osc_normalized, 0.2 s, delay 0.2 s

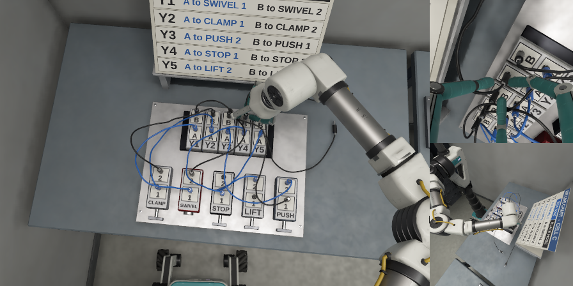R 647 -141 102, 15 22 -96, -99 11 -13, 26, tips 0 -19 199, 16 9 200, -18 11 200. Base. Camera 310 -67 1083, 24 1 -97, 2 -100 -1

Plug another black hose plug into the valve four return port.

[-0.020, -0.038, 0.196, -0.011, -0.004, 0.014, 0.69, 0.000, 0.000, 0.000, 0.000, 0.000, 0.000, 0.011, -0.009, -0.001, 0.000, 0.000, 0.000]
